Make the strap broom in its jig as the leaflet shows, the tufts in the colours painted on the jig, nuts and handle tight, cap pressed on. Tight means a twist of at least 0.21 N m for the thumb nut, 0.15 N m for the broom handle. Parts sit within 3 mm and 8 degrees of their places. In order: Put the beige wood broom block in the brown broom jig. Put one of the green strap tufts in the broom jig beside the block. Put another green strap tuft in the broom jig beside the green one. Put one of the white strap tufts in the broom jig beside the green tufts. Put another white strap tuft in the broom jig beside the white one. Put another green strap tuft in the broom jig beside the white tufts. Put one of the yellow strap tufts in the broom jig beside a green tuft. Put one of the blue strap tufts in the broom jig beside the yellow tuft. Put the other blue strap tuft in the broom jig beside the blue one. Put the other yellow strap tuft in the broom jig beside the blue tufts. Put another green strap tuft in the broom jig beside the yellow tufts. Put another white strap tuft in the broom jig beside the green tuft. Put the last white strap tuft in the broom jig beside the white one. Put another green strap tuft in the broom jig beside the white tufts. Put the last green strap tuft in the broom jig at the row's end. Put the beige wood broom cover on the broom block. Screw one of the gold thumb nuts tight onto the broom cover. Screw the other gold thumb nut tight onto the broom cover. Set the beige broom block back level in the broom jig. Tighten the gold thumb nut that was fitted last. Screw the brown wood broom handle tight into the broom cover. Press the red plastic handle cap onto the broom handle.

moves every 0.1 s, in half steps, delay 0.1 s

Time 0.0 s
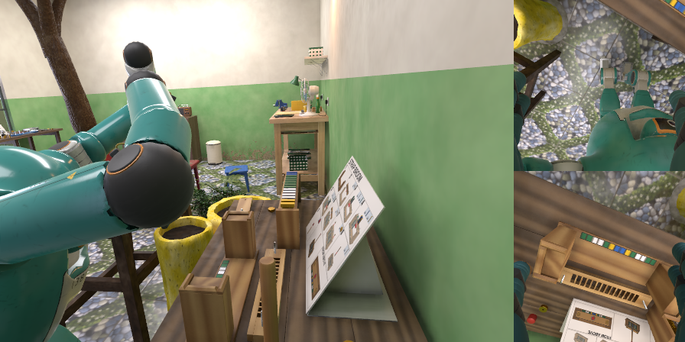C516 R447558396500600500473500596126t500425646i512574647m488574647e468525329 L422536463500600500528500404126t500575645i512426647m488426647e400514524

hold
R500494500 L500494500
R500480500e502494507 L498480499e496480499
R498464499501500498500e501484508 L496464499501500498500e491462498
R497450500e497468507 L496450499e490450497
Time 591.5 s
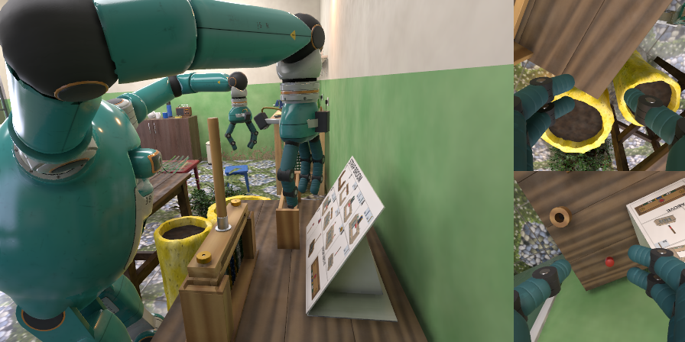C516 R516546369499600499549501587052t500465645i512534647m488534647e457490322 L482555534500600499407500463045t500532645i512469647m488469647e415496568

R532556477500464500500
R536560475500464500500
R537554473500464500500
R534552474498464499500
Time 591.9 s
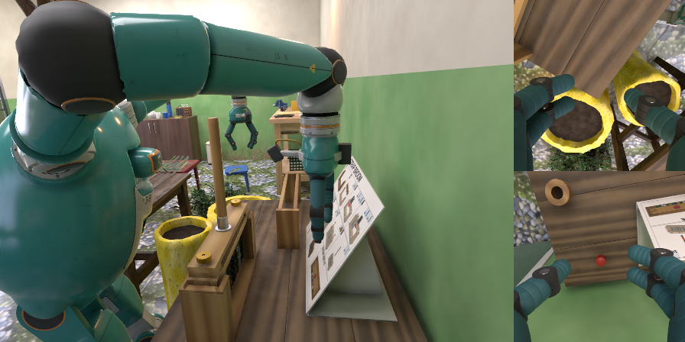C516 R524559362500600500520500598052t500465645i512534647m488534647e461494323 L482555534500600499407500463045t500532645i512469647m488469647e415496568

R530550475500464497500
R528546481501466498500
R525544484500466500500
R526544487500468500500
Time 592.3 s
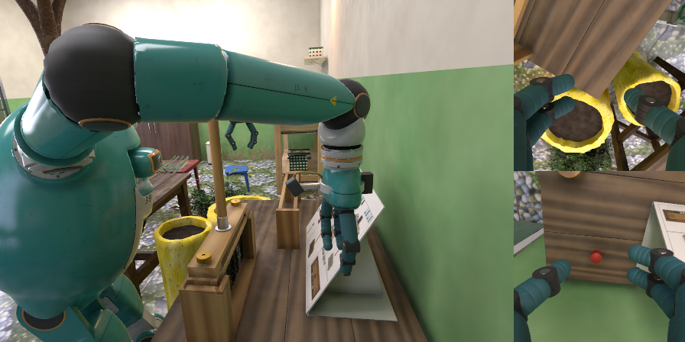C516 R530570357500600500494500600052t500465645i512534647m488534647e465499325 L482555534500600499407500463045t500532645i512469647m488469647e415496568

R527544488498472499500
R531552487498476499500e523518519
R536562488500480500500
R533566491500484500500
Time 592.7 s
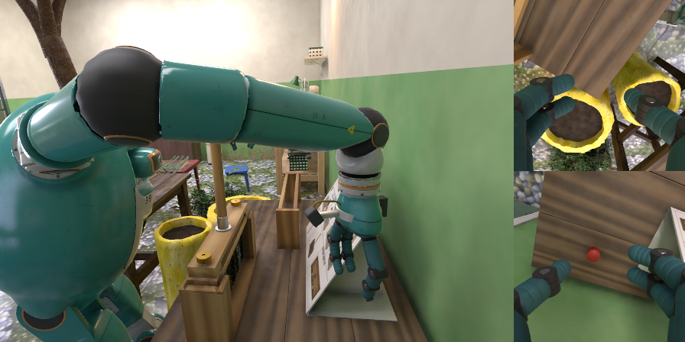C516 R535579355500600499476501597052t500465645i512534647m488534647e468502328 L482555534500600499407500463045t500532645i512469647m488469647e415496568

R531564494501484498500
R528564497500482497500
R527560498498482499500
R527558498500484500500
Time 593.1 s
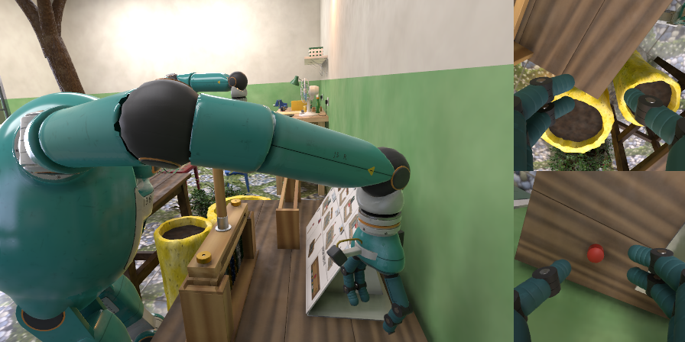C516 R542593353500600500464500593052t500465645i512534647m488534647e474510333 L482555534500600499407500463045t500532645i512469647m488469647e415496568

R528558500500484500500
R527556501498484499500
R524550502500484497500e520536536
R517538501501488498500
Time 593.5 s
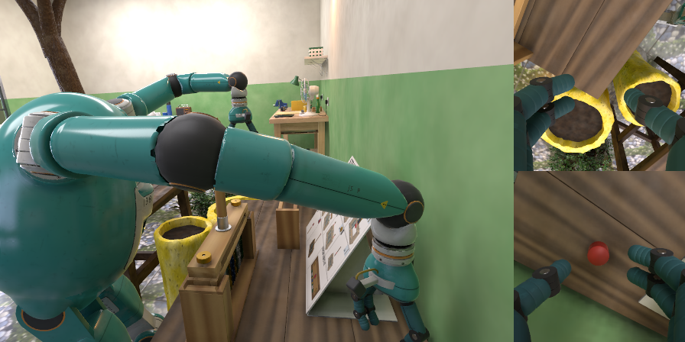C516 R549607353500600499451500587052t500465645i512534647m488534647e481522342 L482555534500600499407500463045t500532645i512469647m488469647e415496568

R513524500500492500500
hold
R503502500
hold
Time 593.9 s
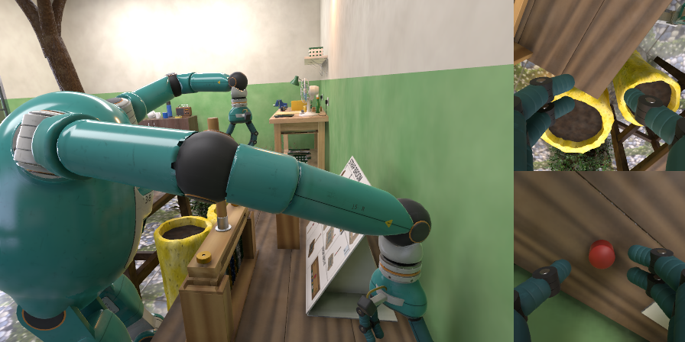C516 R551611353500600500447500585052t500465645i512534647m488534647e482525345 L483555534500600499407500463045t500532645i512469647m488469647e415496568

hold
R502508501
R503514503
R502518504
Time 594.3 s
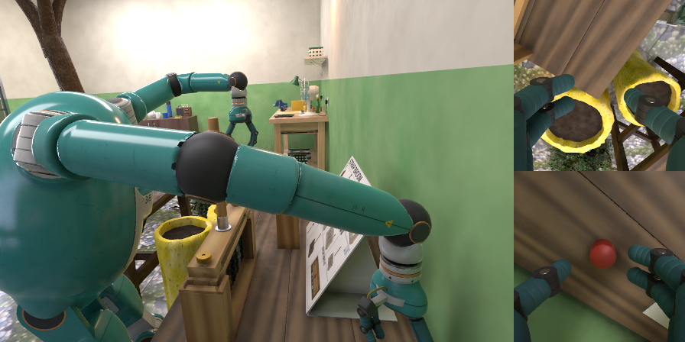C516 R551613353500600500447500585052t500465645i512534647m488534647e482526345 L482555534500600499407500463045t500532645i512469647m488469647e415496568

R502518507
R501518506
R500518503
R502516501
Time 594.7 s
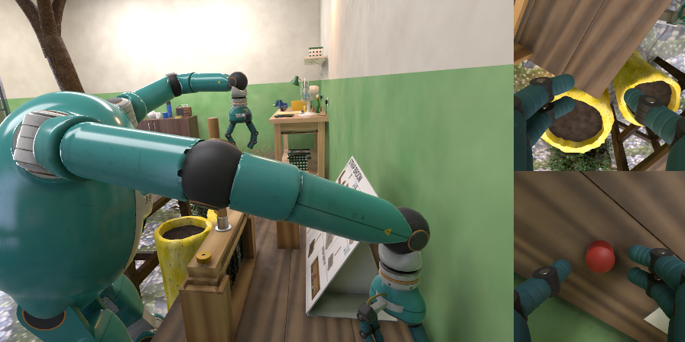C516 R551616354500600500447500585052t500465645i512534647m488534647e483528347 L482555534500600499407500463045t500532645i512469647m488469647e415496568

R502512501
R503510500
R501510498
R500512500
